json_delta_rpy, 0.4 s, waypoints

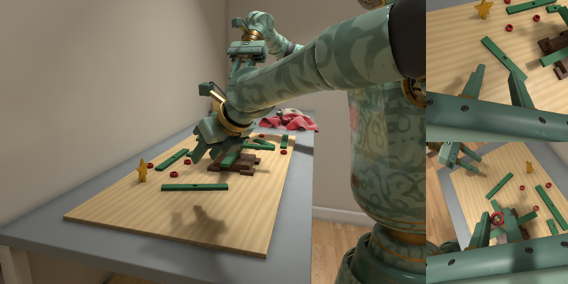R 491 -91 286, 29 61 -74, 90 -44 -1, 22. L 550 171 128, 48 -49 -73, -72 -70 -1, 40. Base. Camera 456 823 341, 11 -96 -26, -99 -12 0

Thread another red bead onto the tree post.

{"right": {"position": {"x": -0.7, "y": -0.4, "z": -9.7}, "rotation": {"roll": 0.7, "pitch": -0.3, "yaw": 0.3}, "grip": 0.00}, "left": {"rotation": {"roll": 0.0, "pitch": 0.0, "yaw": 0.5}}, "base": {"forward": 0.2, "left": 0.4, "turn_left": 0.0}}
